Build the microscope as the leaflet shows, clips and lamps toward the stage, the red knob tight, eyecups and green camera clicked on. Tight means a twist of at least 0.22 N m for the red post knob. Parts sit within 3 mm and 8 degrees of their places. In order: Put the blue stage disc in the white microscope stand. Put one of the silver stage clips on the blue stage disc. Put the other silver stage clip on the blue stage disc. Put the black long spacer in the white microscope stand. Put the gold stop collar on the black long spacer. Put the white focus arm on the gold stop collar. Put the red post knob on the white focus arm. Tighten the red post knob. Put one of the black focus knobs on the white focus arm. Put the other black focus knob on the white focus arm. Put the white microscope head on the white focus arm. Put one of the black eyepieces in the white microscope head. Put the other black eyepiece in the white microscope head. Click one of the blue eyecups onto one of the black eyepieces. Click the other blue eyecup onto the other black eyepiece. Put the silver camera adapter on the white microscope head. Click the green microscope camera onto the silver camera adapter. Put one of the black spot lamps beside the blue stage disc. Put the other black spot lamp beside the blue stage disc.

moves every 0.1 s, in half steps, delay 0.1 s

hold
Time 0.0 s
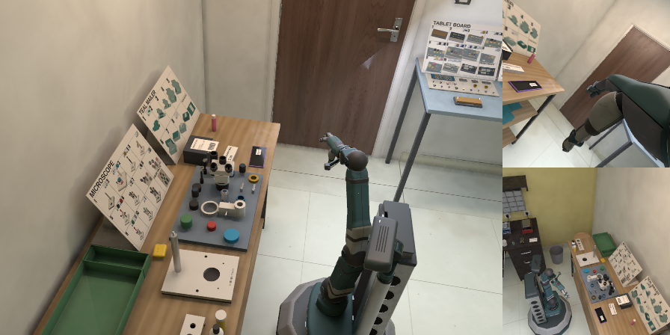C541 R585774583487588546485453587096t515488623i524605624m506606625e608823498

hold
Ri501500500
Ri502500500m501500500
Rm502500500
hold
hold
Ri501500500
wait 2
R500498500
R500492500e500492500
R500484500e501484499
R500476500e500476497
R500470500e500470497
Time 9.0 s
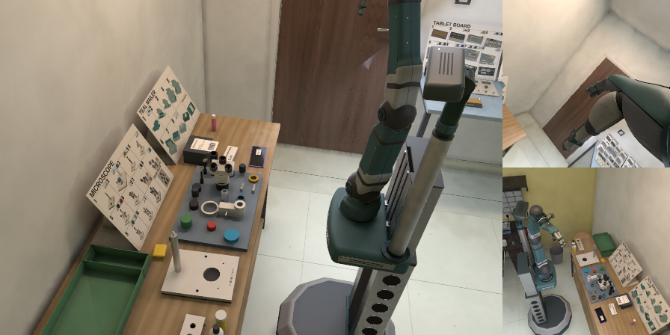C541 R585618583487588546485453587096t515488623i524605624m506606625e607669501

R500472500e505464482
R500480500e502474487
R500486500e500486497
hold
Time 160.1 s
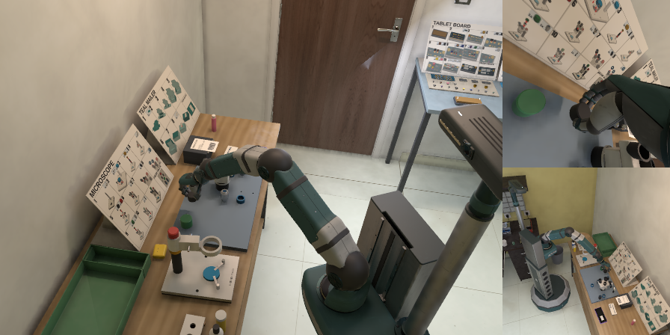C541 R454798547511598514416502554030t515523624i524569626m506568625e525693473

R491398428497488494500
R491400425499488496500
R493400424499488496500
R491402422499488499500
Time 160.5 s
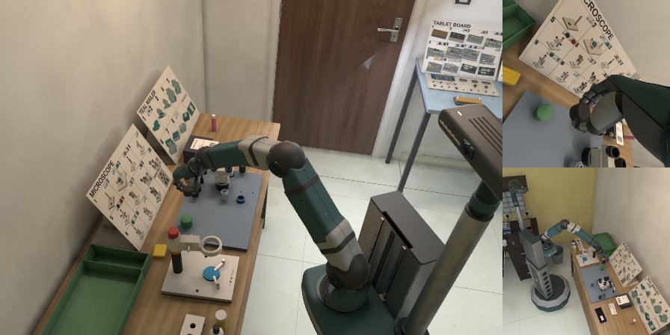C541 R453778534513598514412505546030t515523624i524569626m506568625e530682464

R493404418500488500500
R493412409499488501500
R492424399499488504500
R490442390499488504500t502518496i498489497
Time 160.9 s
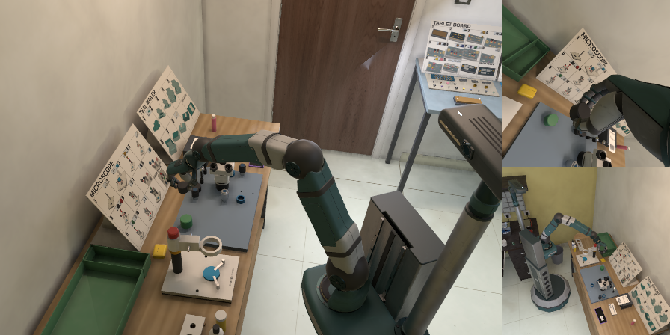C541 R451758516511598516408504538030t515523624i524569626m506568625e539671451

R488460384497486506500
R485484384497486506500
R486506391497486503500
R489530414496488501500
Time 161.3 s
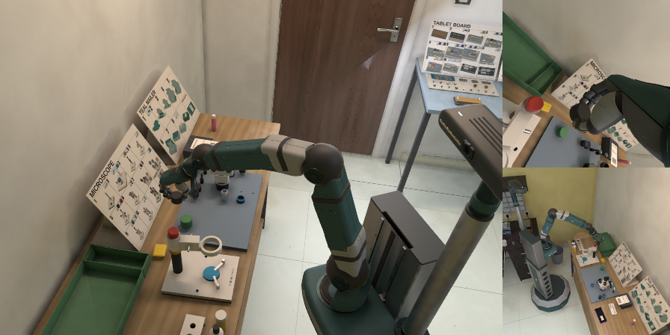C541 R449749492505599516404500528030t515523624i524568626m506568625e547665439

R490548438497492500500
R492554466499496501500
R496552487
R499538496
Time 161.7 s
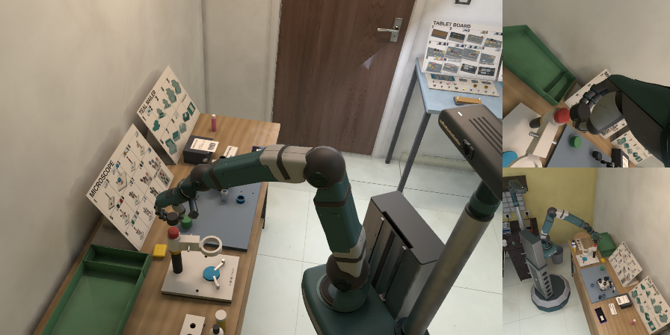C541 R448758479503599515402500522030t515523624i524568626m506568625e546665436

R499522496
R500510497
hold
hold
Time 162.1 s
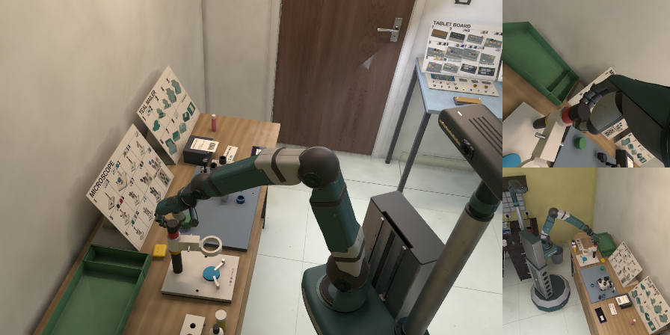C541 R447763478503599515402500522030t515523624i524568626m506568625e544666437

R500510500499502499500
R499518501497504500500
R499514501
hold
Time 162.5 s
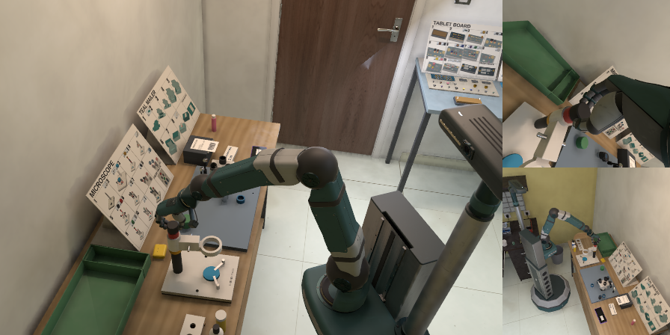C541 R447766479503599514403500523030t515523624i524568626m506568625e543666438

hold
hold
hold
Rt501514497i499492498m500494498
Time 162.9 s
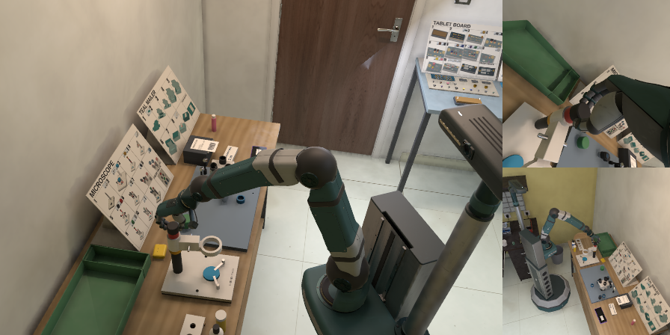C541 R447766479503599513403500524030t515523624i524568625m506568625e543666438

Rt500505499i500497499m500498499
Rt500499500i500501500m500501500
Rt500497500i500503500m500503500
Rt500495500i500505500m500505500
Rt500489500i500513500m500512500
